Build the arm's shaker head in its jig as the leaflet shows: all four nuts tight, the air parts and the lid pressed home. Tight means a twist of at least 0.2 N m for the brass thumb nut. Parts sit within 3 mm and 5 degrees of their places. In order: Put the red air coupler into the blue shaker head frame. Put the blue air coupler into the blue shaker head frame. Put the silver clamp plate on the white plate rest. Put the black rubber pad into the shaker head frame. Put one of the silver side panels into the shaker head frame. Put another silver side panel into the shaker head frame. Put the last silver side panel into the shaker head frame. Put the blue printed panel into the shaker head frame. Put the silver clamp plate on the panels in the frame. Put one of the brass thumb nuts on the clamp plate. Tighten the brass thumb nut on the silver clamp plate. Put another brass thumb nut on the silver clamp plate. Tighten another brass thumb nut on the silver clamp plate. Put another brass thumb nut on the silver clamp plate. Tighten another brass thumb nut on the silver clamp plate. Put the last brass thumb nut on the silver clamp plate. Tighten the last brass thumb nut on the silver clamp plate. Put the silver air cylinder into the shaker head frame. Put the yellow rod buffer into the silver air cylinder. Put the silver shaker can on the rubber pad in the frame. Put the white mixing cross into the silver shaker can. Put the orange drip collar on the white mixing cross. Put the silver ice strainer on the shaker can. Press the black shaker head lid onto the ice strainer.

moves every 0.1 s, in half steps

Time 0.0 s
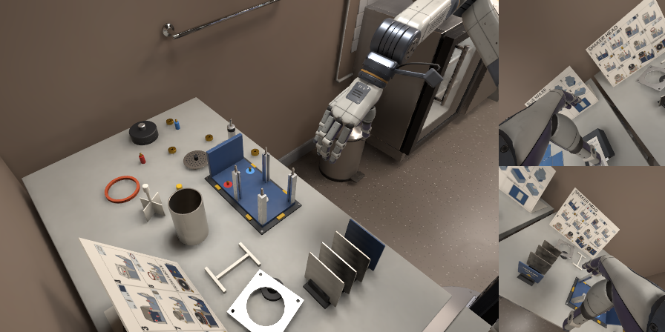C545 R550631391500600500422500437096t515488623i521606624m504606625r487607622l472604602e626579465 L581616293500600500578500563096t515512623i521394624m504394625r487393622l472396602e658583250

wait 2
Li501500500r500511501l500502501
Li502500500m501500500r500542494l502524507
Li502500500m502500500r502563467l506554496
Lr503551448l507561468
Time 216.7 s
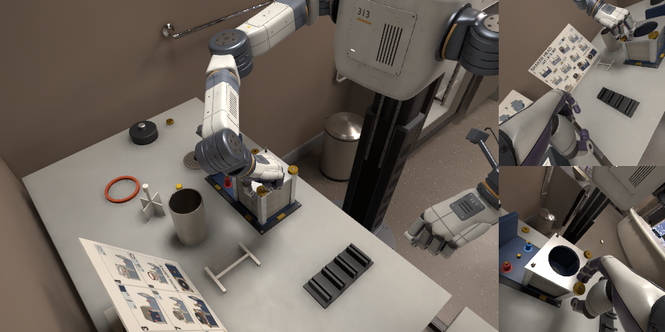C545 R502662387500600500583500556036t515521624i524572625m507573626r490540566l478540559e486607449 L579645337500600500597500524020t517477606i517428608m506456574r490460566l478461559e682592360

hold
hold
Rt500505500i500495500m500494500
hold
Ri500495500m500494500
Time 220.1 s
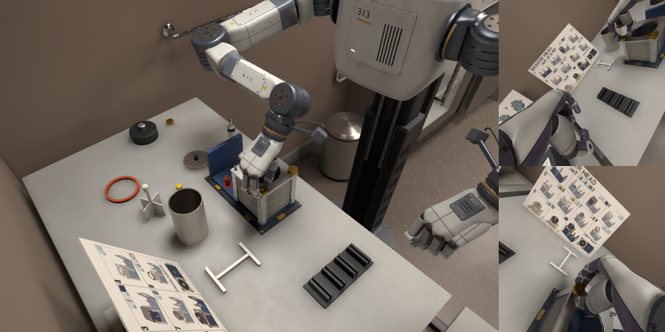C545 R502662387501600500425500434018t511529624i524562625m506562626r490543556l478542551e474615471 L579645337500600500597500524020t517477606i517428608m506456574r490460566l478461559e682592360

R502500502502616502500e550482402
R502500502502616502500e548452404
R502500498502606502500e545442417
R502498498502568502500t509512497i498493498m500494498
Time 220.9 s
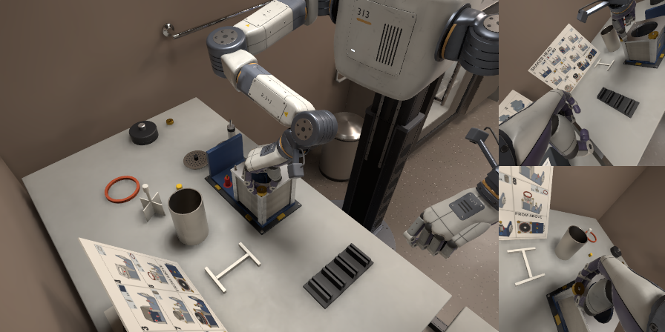C545 R502662388499600500404500526018t511529624i524562625m506561626r490543556l478542551e485607451 L578645337500600500597500524020t517477606i517428608m506456574r490460566l478461559e682592360

Rt509511498
Rt505505499i499496499m500497499
Rt500499500i500501500m500500499e501490496
Rt500498500i500502500m500502500
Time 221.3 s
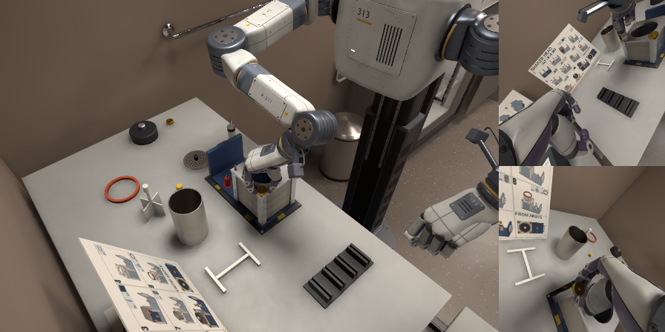C545 R502662388499600500404499527019t511529624i524563626m506562626r490543556l478542551e485606451 L579645337500600500597500524020t517477606i517428608m506456574r490460566l478461559e682592360

Rt500496500i500504500m500504500
Rt502492500i500510500m500511500r500498502l500499502
Rt503494500m500511499r500497504l501498503
R500500500500502500500i500505500m500507500r500498507l501497504
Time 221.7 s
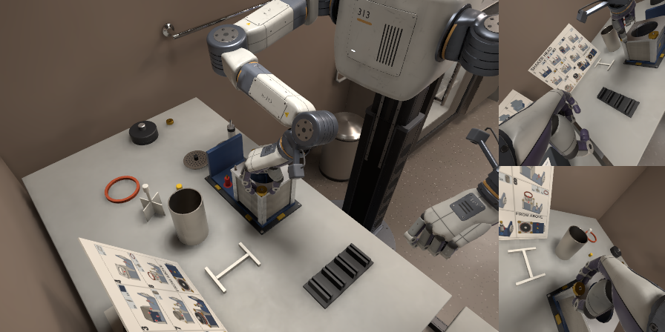C545 R502662387500600500404500527035t513521624i524572626m506572625r490541558l478541553e485605451 L579645337500600500597500524020t517477606i517428608m506456574r490460566l478461559e682592360

Rt502500500m500501500l501499505
Rr500500503
Rr500500502l500500503
R500498500r500500502
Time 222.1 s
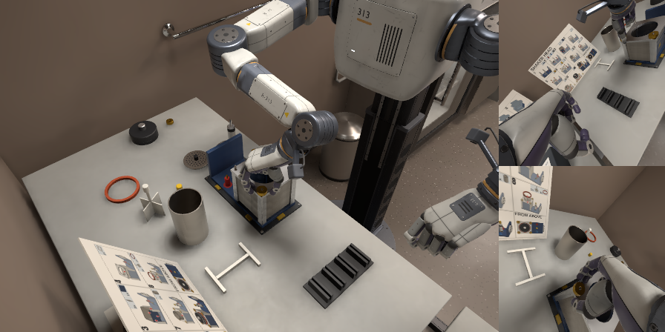C545 R502662387500600500404500527037t514521624i524573626m506573625r490541563l479539557e485605450 L579645337500600500597500524020t517477606i517428608m506456574r490460566l478461559e682592360

R500492500r500500502l500500502
R498492500500472500500r500500502
R498496500500432500500e466468536
R498500502500402500500
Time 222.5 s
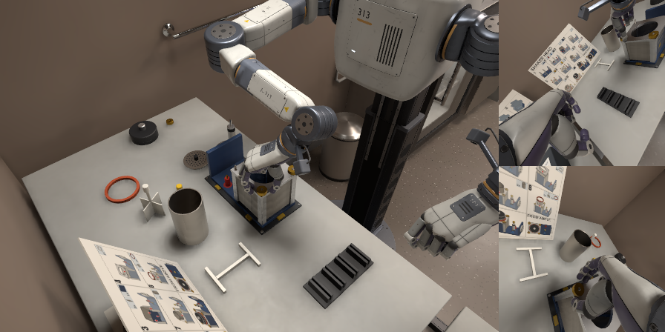C545 R502661387500600500401500515036t514521624i524573626m506573625r490540566l478539560e482603453 L579645337500600500597500524020t517477606i517428608m506456574r490460566l478461559e682592360

R500498502500392500500
R500500502502390498500e449474582
R500500500500392498500 Le500498498
R500500500500392498500e460476584
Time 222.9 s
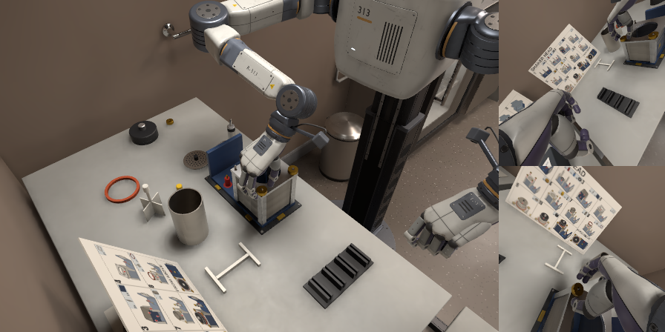C545 R502661387500600501422500437036t514521624i524573626m506573625r490540566l478539560e472597468 L579645337500600500597500524020t517477606i517428608m506456574r490460566l478461559e682591360

R500502502500390500500
R500496500498396498500
R500500502500404498500e483478554 Le500498500
R500500500500412498500
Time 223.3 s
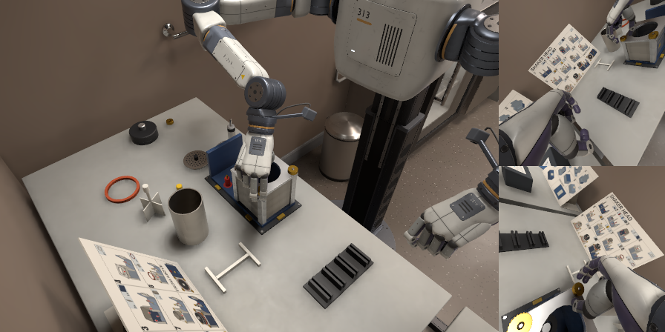C545 R503661388499600501483501401036t514521624i524573626m506573625r490540566l478539560e467593482 L579645337500600500597500524020t517477606i517428608m506456574r490460566l478461559e682592360

R498500498500420498500
R498500498500430498500
R497498496498432498500
R499498496498430498500e500552500
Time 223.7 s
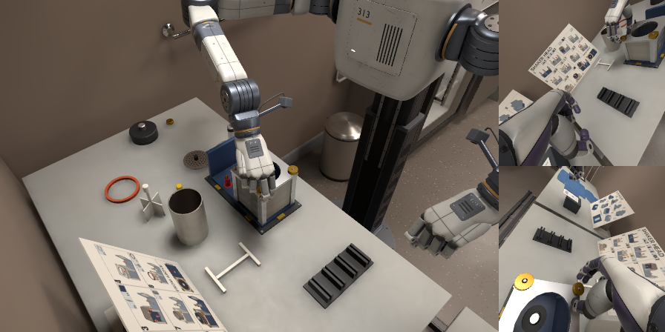C545 R502661388499600501534501406036t514521624i524573626m506573625r490540566l478539560e466591484 L579645337500600500597500524020t517477606i517428608m506456574r490460566l478461559e682592360

R500500498500424498500e505588495
R500502502502418498500e514588475
R498502500500408500500
R500502500500408500500
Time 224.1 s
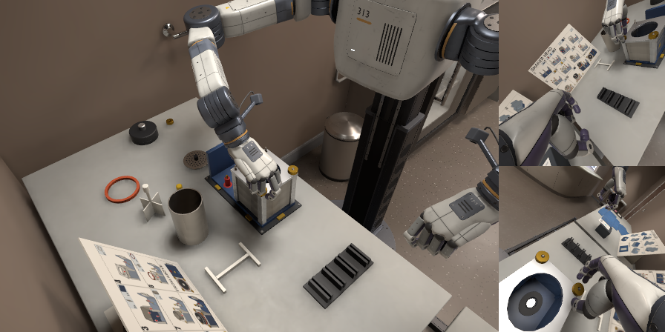C545 R502661388500600500579500439036t514521624i524573626m506573625r490540566l478539560e469606479 L578645337500600500597500524020t517477606i517428608m506456574r490460566l478461559e682592360

R502500498500438500500
R502500498500474500500
hold
R498500502
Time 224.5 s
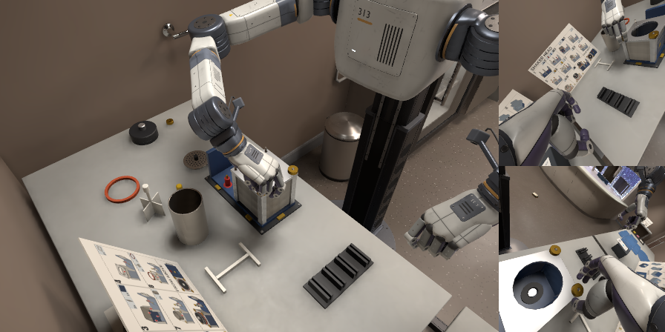C545 R503661387500600500593500463036t514521624i524573626m506573625r490540566l478539560e471608473 L579645337500600500597500524020t517477606i517428608m506456574r490460566l478461559e682592360

hold
hold
hold
R500502498
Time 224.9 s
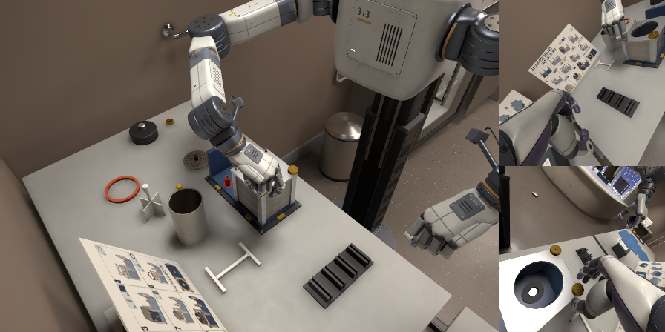C545 R502661387500600500593500463036t514521624i524573626m506573625r490540566l478539560e471608473 L579645337500600500597500524020t517477606i517428608m506456574r490460566l478461559e682592360

hold
hold
hold
hold
R500504500t501504501i500494500m500495500
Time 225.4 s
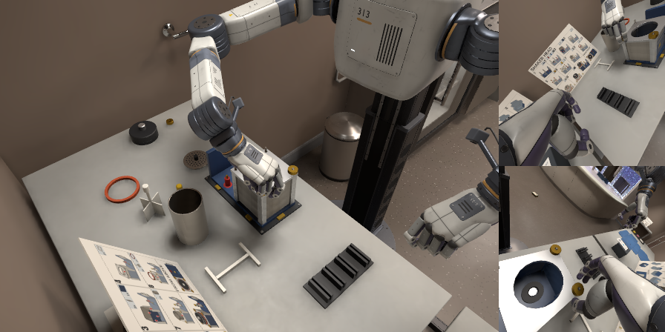C545 R502661387500600500593500463036t514521624i524573626m506573625r490540566l478539560e471608473 L579645337500600500597500524020t517477606i517428608m506456574r490460566l478461559e682592360

R500508500
R500508500t500504500i500494500m500495500
R500504500500506500500t500506500i500494500m500495500
R500500500500542500500t500506500i500494500m500495500
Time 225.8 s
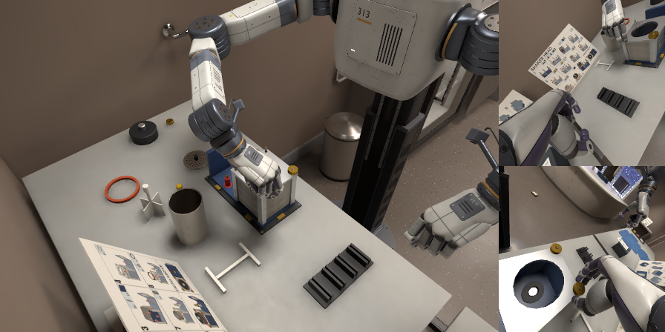C545 R502662387500600500592500462025t515526625i524565626m506567625r490540566l478539560e471608473 L579645337500600500597500524020t517477606i517428608m506456574r490460566l478461559e682592360

R500500500500578500500i500494500m500495500e475478557
R500498502500592500500t502507500i500499500m500495500
R501498504498586500500t504508499m500495500
R503498504498582498500t507509500i499499499m500499500
